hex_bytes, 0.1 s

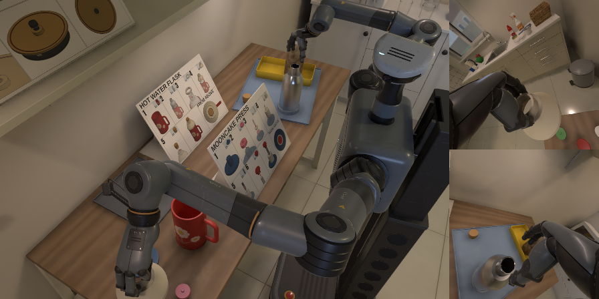R 304 768 1335, 0 100 1, -34 -1 94, 80, tips 17 -1 124, 28 95 125, 6 95 125, -13 40 67. L -187 726 345, 0 100 0, 17 0 99, 42, tips 15 -17 123, 26 -76 125, 6 -76 124, -14 -43 56. Base. Camera 1055, 0 71 71, 100 0 0

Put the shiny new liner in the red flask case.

8087F27FF800800800297800800800800800800800800800800800800800800800800800800B69800800800800800800800800800800800800800800800
